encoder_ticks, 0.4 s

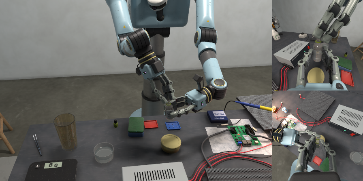R joints 42 -9 79 15 -90 -22, 663 -84 220, 44 40 -81, 53 -84 -13, 11. L joints 46 -10 33 80 -59 76, 669 -73 166, 36 -92 -15, -93 -36 -8, 26. Torso joints 467. Camera 1334 -270 696, -84 9 -54, 11 99 0
2524,1949,2942,2217,1030,1798,11,2569,1939,2428,2959,1374,2913,26,467

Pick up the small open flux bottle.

2523,1949,2943,2217,1030,1797,29,2569,1939,2428,2959,1374,2913,0,467
